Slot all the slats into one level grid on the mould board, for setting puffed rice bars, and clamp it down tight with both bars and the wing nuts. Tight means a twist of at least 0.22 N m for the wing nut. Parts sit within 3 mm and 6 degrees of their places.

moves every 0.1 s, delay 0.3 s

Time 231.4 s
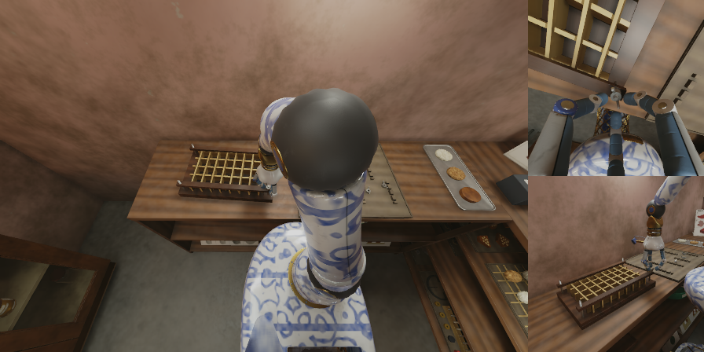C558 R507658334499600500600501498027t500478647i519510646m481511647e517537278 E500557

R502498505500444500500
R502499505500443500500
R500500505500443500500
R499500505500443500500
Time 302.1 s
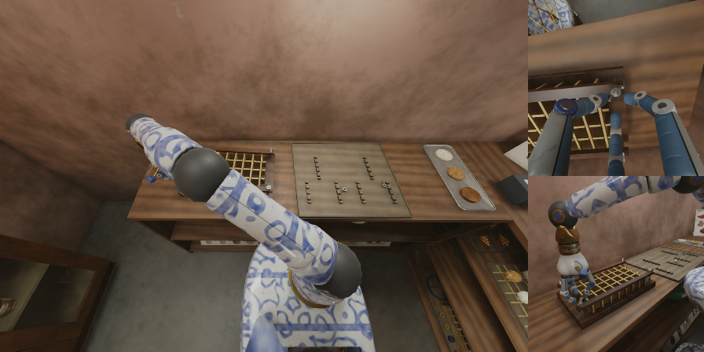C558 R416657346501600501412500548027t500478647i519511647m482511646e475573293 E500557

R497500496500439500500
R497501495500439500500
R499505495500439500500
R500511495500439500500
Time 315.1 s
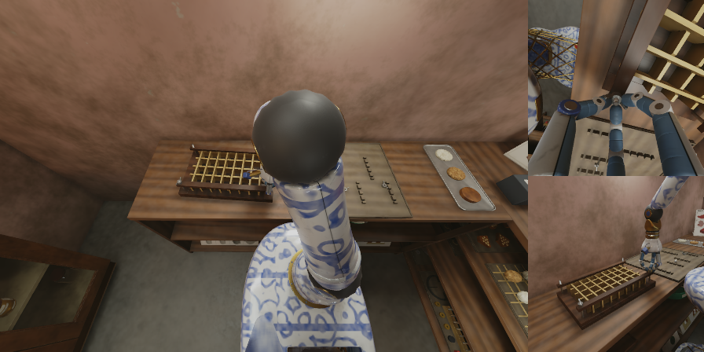C558 R509662336500600499539501592007t500484645i515508646m498501638e509540280 E500557

R499500496500546500500
R498500496500547500500
R497500497500547500500
R497500498500547500500
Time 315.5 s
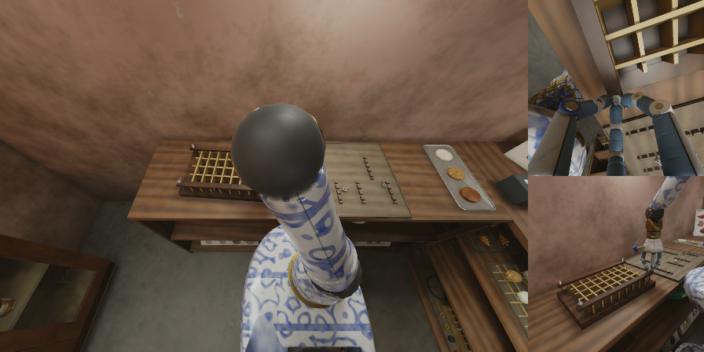C558 R508662335500600499588501548007t500485645i516508646m498501639e502542277 E500557

R497500498500546500500
R496500499500546500500
R496500499500547500500e474516491
R496500500500547500500e473518492
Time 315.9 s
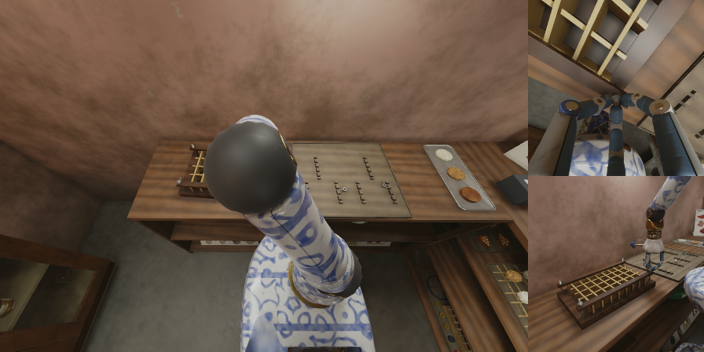C558 R507662333499600499598501482008t500485645i516508646m498502639e495545273 E500557

R496500500500544500500e477517493
R497500500500528500500e487511496
R499500500500511500500
hold
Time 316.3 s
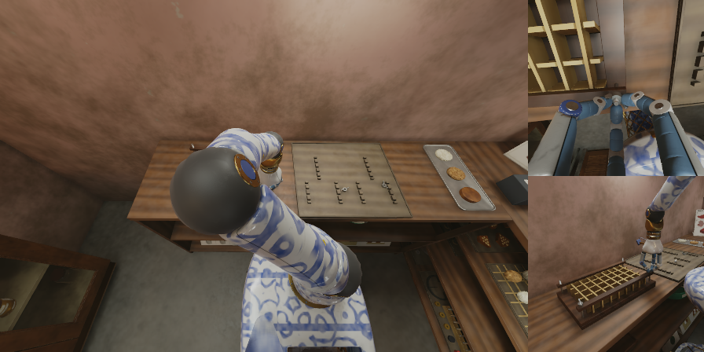C558 R505662333499600500566501425007t500485645i516508646m498502639e485552270 E500557

hold
hold
R502497499499476500500t500508496i484494492
R504494499499452500500t500503499i494498498m501499500
R506492499500441500500t500499500i501499500m500501500
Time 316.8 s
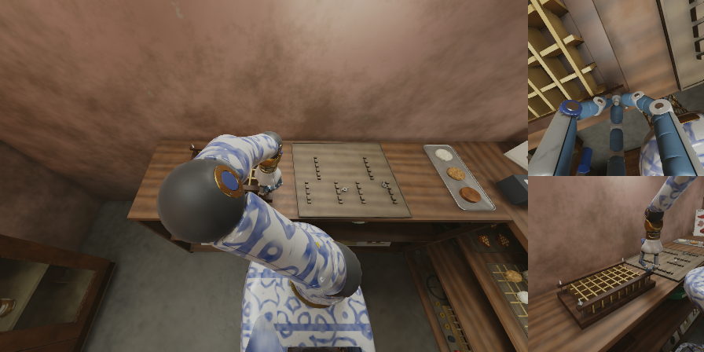C558 R505662333499600501552501415007t500485645i516508646m499502639e483553270 E500557

R506491500501440500500i504499500m500502499
R505492502500440500500t500495501i506501501m497503501
R505492503500441500500t500495501i504502501m492505503
R504493504500439500500t500496501i502502501m489505505e525489506
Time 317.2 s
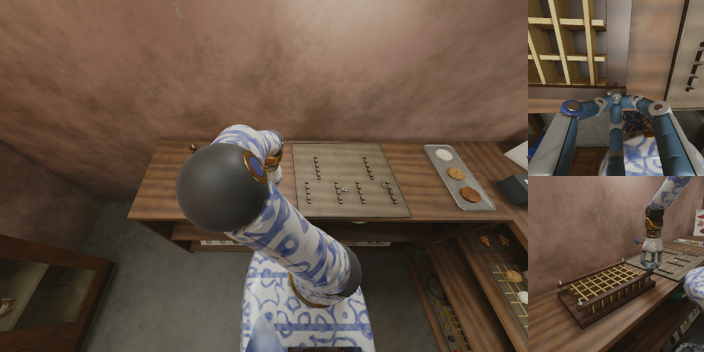C558 R506660333499600499594501465005t500486645i514507645m498501639e495545272 E500557

R503495504500440500500t500497500m488505505
R501498505500441500500t500498500m491504504
R501499506500441500500t500498501i500501500m494503503
R500500505500441500500t500499501m496502502
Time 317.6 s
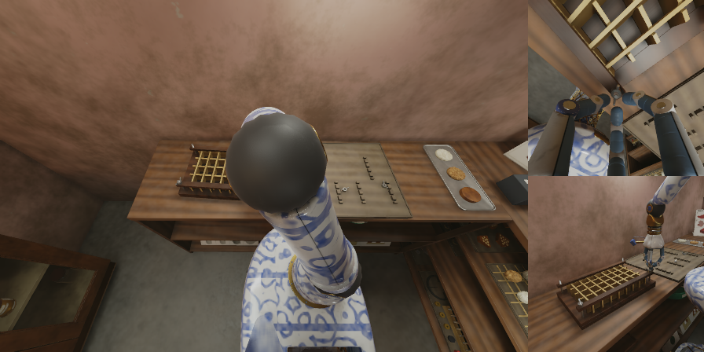C558 R508657335500600499587501550018t500481646i518509647m490506643e506539275 E500557

R499500505500440500500
R498500504500441500500
R496500504500441500500e506499505
R495500503500440500500e505500505
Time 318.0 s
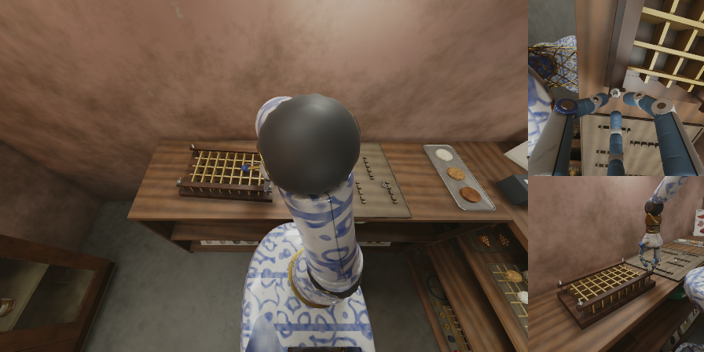C558 R508657337501600499518501598026t500479647i518510647m483510646e513538278 E500557

R495502502500440500500e505500506
R496509501500440500500e503502509
R496514500500444500500e500504512
R497513500500464500500
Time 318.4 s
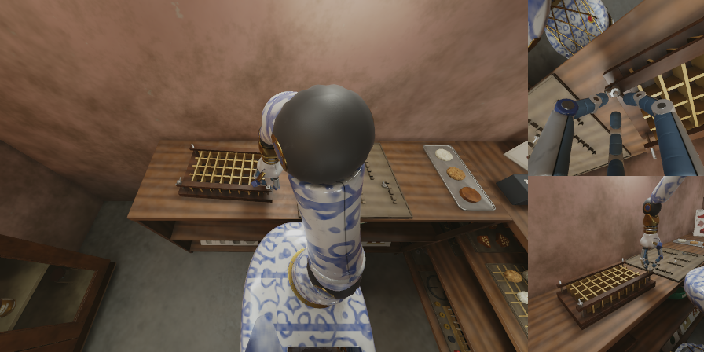C558 R506657338501600500437501578026t500479647i518510647m482510646e516538281 E500557

R499507501500487500500
R500503501
hold
hold
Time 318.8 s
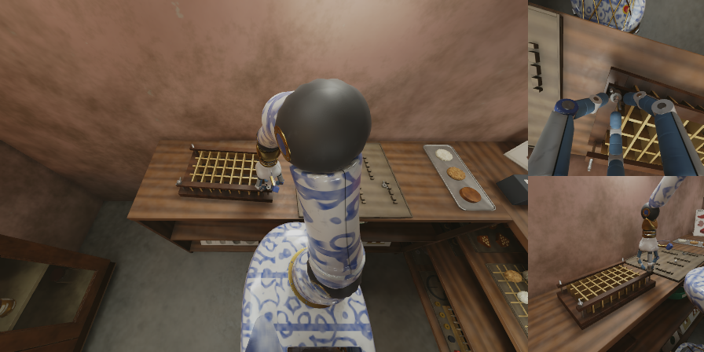C558 R505662338501600501403501525026t500479647i518510647m482510646e516539285 E500557

R502500500500518500500t500503500i498499500m502499500
R504500500500536500500t500505500i496498500m504498500
R505500500500544500500t500505500i496498500
R504500499500545500500t500502499i497499499m502499499
